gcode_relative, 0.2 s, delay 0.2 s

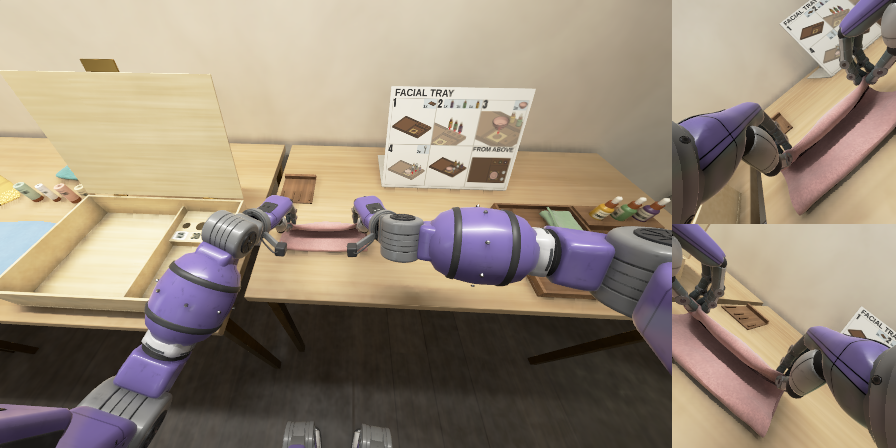R 538 -39 59, 30 8 -95, 92 25 31, 2, tips 16 42 122, 21 59 125, 4 58 125, -13 54 121. L 533 146 55, 30 -7 -95, -93 21 -31, 1, tips 15 -40 122, 21 -57 125, 4 -56 125, -13 -52 122. Base. Head 3 51. Camera 158 4 520, 63 3 -77, 5 -100 0

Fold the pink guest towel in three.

T1 G91 G1 X-7.3 Y-0.5 Z-8.1 A0.0 B0.0 C0.0 S0.0
T1 M100 (thumb) -0.9 -1.4 1.1
T1 M100 (index) 0.6 1.9 0.3
T2 G91 G1 X-7.5 Y-0.5 Z-8.1 A-0.5 B-0.5 C0.1 S0.0
T2 M100 (thumb) -0.2 1.8 0.7
T2 M100 (index) -0.4 -1.8 0.3
T2 M100 (middle) -0.1 -1.4 -0.4
